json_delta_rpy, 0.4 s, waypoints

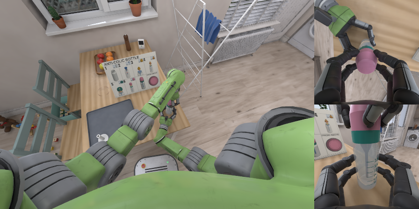R 487 -162 813, 90 -43 -6, -43 -90 0, 48, tips 19 -32 146, 18 32 146, -18 32 146, -18 -32 146. L 492 -164 906, 0 0 -100, 93 37 0, 30, tips 19 22 145, 18 -24 146, -18 -24 146, -18 23 146. Base. Camera 97 -10 1604, 49 -7 -87, -14 -99 0

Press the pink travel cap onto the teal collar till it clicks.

{"right": {"position": {"x": -0.1, "y": 0.4, "z": -0.2}, "grip": 0.26, "thumb": {"thumb_x": -0.1, "thumb_y": 31.4, "thumb_z": -12.1}, "index": {"index_x": 2.0, "index_y": -45.0, "index_z": -19.0}, "middle": {"middle_x": 2.0, "middle_y": -45.0, "middle_z": -20.0}, "ring": {"ring_x": 1.0, "ring_y": 44.7, "ring_z": -21.7}}, "left": {"position": {"x": -1.3, "y": 1.2, "z": -1.2}, "rotation": {"roll": 0.1, "pitch": 0.2, "yaw": 0.1}, "grip": 0.12, "thumb": {"thumb_x": -0.9, "thumb_y": -29.1, "thumb_z": -14.1}, "index": {"index_x": 0.0, "index_y": 43.0, "index_z": -23.1}, "middle": {"middle_x": 0.0, "middle_y": 43.0, "middle_z": -23.0}, "ring": {"ring_x": 0.0, "ring_y": -44.1, "ring_z": -25.0}}, "base": {"forward": 0.1, "left": 0.1, "turn_left": 0.0}}
